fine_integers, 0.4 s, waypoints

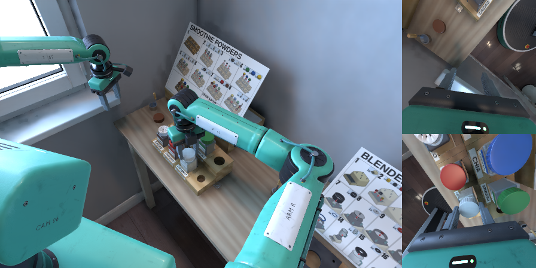R 554 2 915, -8 -9 -99, 74 -67 0, 47. L 615 330 991, 0 0 -100, -100 -1 0, 62. Base. Camera 64 -219 1624, 62 22 -75, 36 -93 2
55397,249,91523,28266,12496,-1663,4700,61518,32954,99087,22363,-22039,76,6163,0,0,0

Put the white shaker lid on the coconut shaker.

55343,222,91505,28269,12498,-1660,5688,61521,32976,99075,22368,-22045,62,6163,0,-2,-1
